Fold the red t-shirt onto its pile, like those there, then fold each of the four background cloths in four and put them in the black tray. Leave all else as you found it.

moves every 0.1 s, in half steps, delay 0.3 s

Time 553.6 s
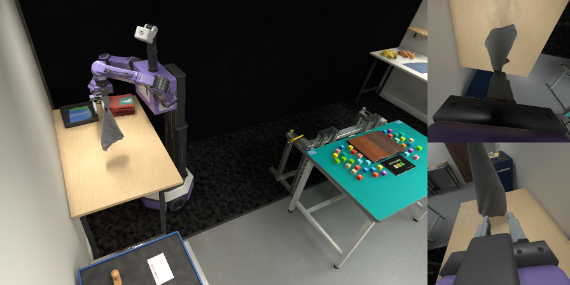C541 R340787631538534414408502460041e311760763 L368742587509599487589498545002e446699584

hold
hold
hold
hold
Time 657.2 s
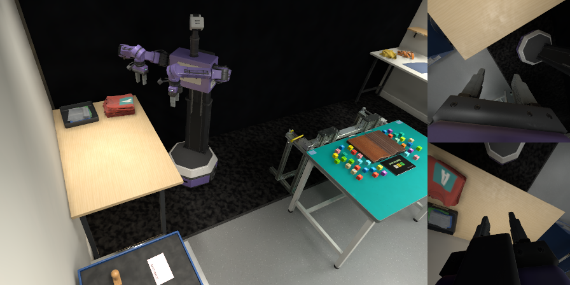C541 R394759687500600500588500453044e353732751 L461751625499600502523499597060e529719667

L508506496 B525501551
B530501561
L502508496 B534502568
B537502574
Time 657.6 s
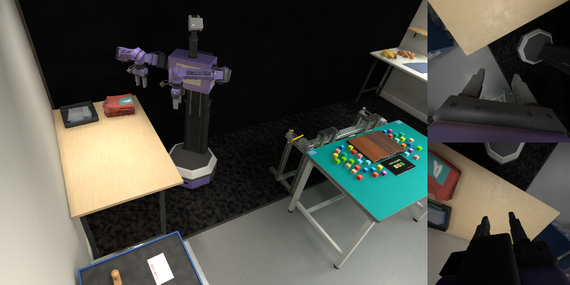C541 R399760672500600500592500461044e353733730 L471751616499600502514499599060e537719664

L504508498 B539503579
L506506500500498502500 B541503582
R506504500 B542504583
B542504583
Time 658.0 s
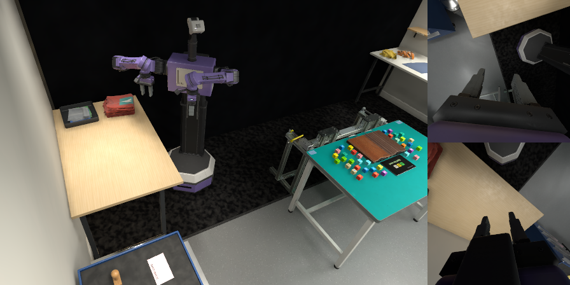C541 R415760642500600500598500480044e361733689 L497752602499600502495498600060e554719662

B542504581
B540504576
B537503570
B534503563
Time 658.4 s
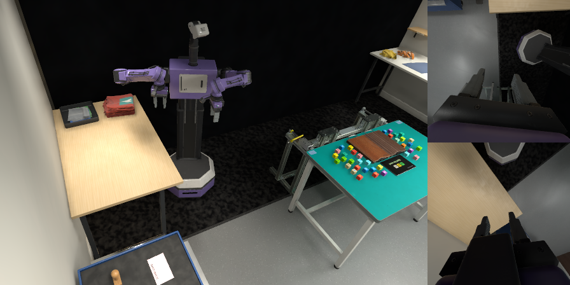C541 R444760612500600500600500504044e380732643 L534752592498600501470498595060e574720665

L498504504 B530502555
B525502546
R496504504 L496504502 B520502536
B514501526
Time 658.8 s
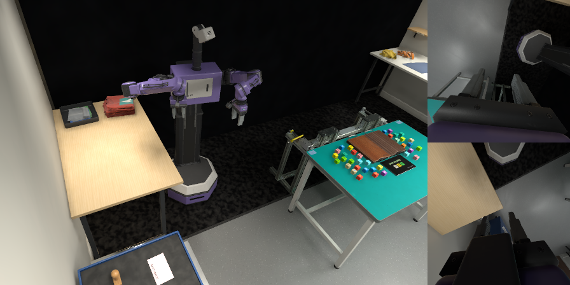C541 R474760592500600500597500525044e403732611 L566752591498600501451498587060e589720670

L494504502 B508501514
R492506504 L492504502500502498500 B504501505
B505501501
R496506500 B510501500
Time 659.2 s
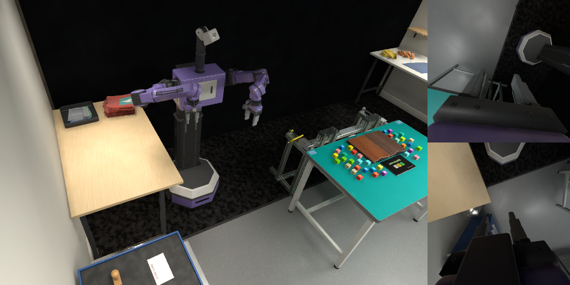C541 R490760584500600500594500535044e414732598 L581752593497600500442498582060e595720673

B516501500
B523501499
B529501497
B535501496
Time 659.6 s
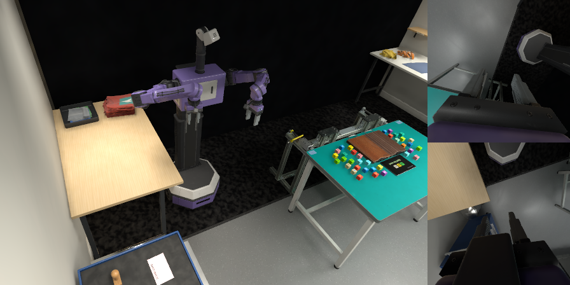C541 R491760582500600500594500535044e417733594 L582751591498600500442499582060e597719670

B541501496
B546500495
B551500495
B555500496
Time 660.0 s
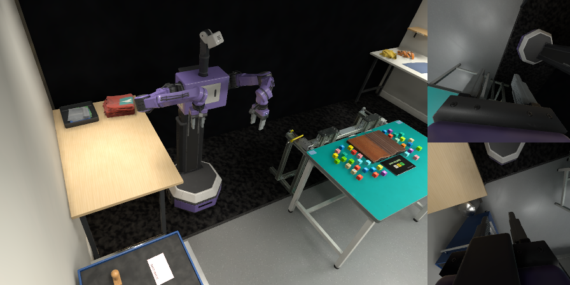C541 R499760570500600500593500536044e425733581 L590752580498600500442499581060e604719658

B559500497
B563500496
R500506500 B566500497
B568499497
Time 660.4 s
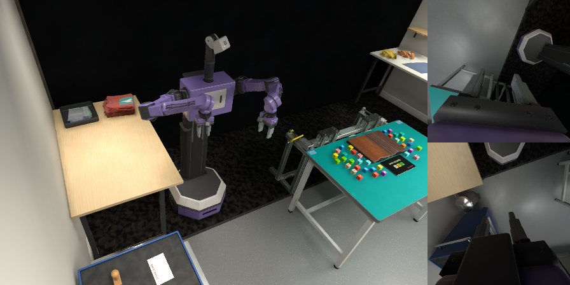C541 R510760550500600500593500536044e436733561 L600752560498600500442499581060e616719637

B570499497
B572499498
B573499499
B573499500
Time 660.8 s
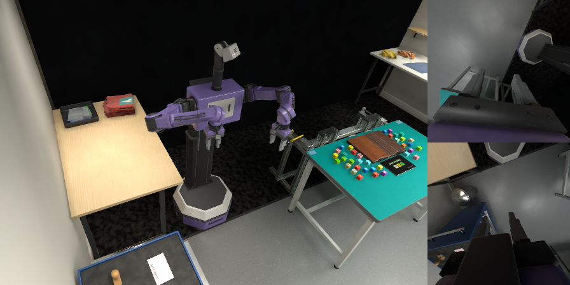C541 R523760525500600500594500535044e449733535 L614752534498600500442499582060e630719610

L493492514 B572499501
B570500501
B569500501
B567500500
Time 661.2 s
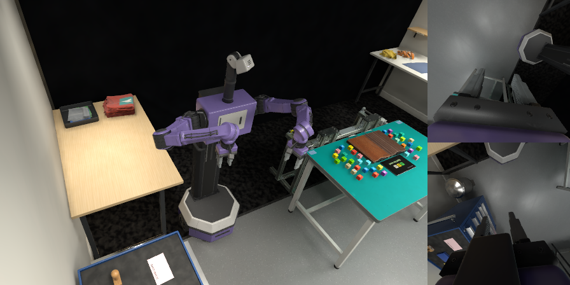C541 R539761495500600501594500535044e463733508 L630754503498600501443498582060e646719584

B565499500
B561500500
B557500502
B553500501
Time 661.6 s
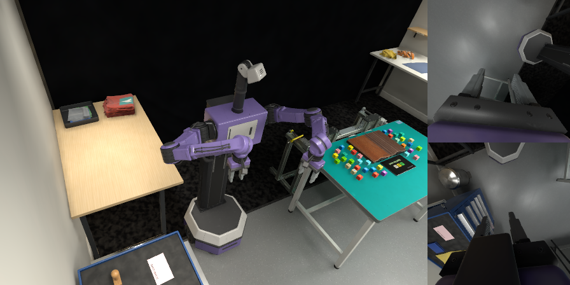C541 R553760471500600500594500535044e477733483 L643752479498600500443499582060e660719558

B549500500
B544500500
B538500500
B532500500
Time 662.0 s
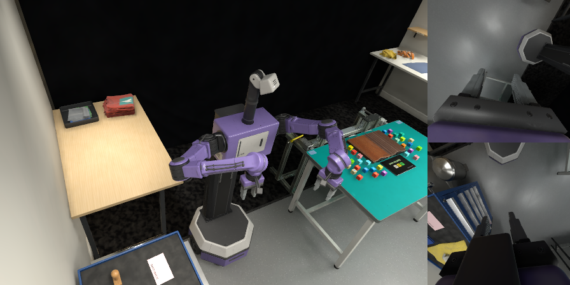C541 R564760450500600500594500535044e489733462 L655752458498600501442498582060e671719538

B526500500
B520500500
B514500500
B507500500
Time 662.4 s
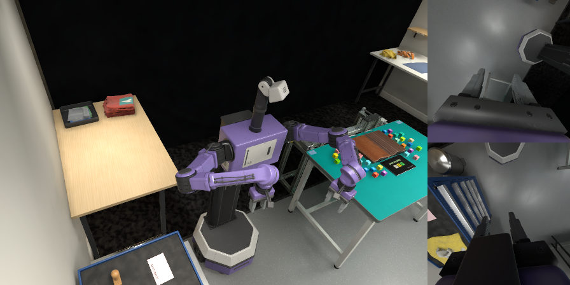C541 R572761436500600500594500535044e496733449 L663753444498600501443498582060e678719524

hold
hold
hold
hold
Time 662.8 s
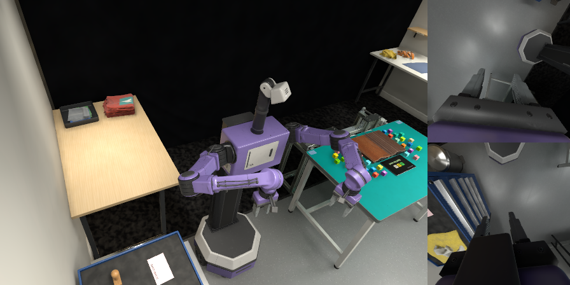C541 R575761430500600501594500535044e498733446 L666753439498600501443498582060e679719520

hold
hold
hold
hold
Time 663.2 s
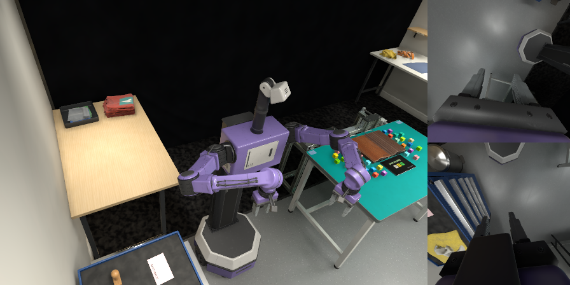C541 R574760432500600500594500535044e498733446 L664752441498600500443499582060e679719520

hold
hold
hold
hold
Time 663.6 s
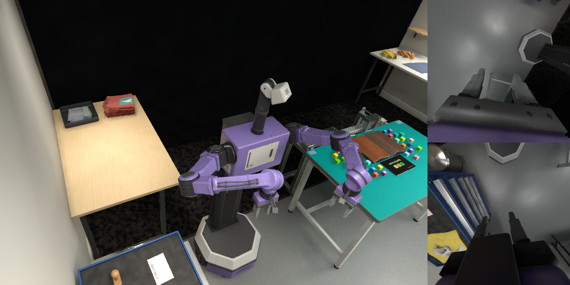C541 R574761432500600500594500535044e498733446 L665752440498600501442498582060e679719520

B503500500
B511500500
B522500500
B533500500
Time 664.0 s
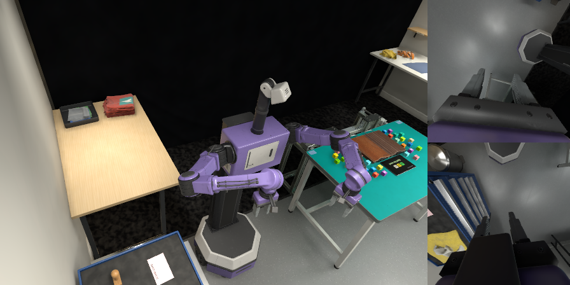C541 R574761432500600500594500535044e499733445 L665752440498600501443499582060e679719520

B544500500
B552500500
B559500500
B563500500
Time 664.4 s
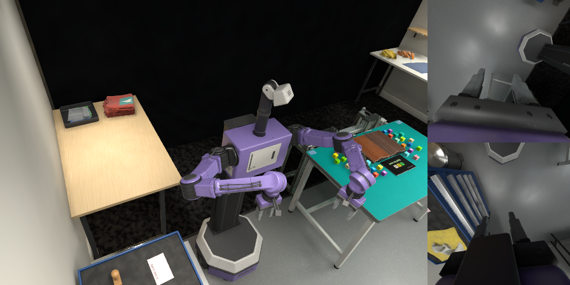C541 R579760423500600500594500535044e505733434 L670752432498600500442499582060e686719509

B565500500
B565500500
B564500500
B559500500
